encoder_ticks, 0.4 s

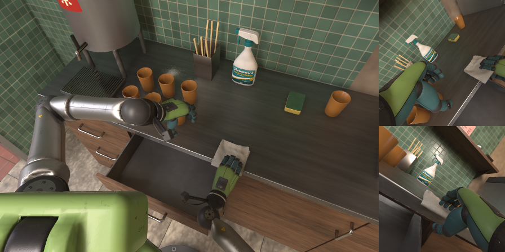R joints 25 27 -75 112 -53 -68 87, 495 -7 895, 74 11 -66, 66 9 75, 48, tips 15 15 124, 21 78 126, 4 79 125, -13 79 121, -27 80 109. L joints 70 56 -61 136 52 -84 58, 461 151 1091, 12 -4 -99, -96 27 -13, 60, tips 15 -9 124, 21 -84 125, 4 -84 125, -13 -84 121, -27 -87 109. Camera 109 -160 1771, 44 36 -82, 55 -83 -7
2336,2360,1194,3320,1442,1279,3036,48,15,15,124,21,78,126,4,79,125,-13,79,121,-27,80,109,2841,2681,1358,3593,2644,1098,2710,60,15,-9,124,21,-84,125,4,-84,125,-13,-84,121,-27,-87,109

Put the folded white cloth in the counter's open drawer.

2339,2357,1197,3316,1446,1281,3035,48,15,16,124,21,79,126,4,79,125,-13,79,121,-27,80,109,2841,2681,1358,3592,2644,1098,2710,60,15,-9,124,21,-84,125,4,-84,125,-13,-84,121,-28,-87,109
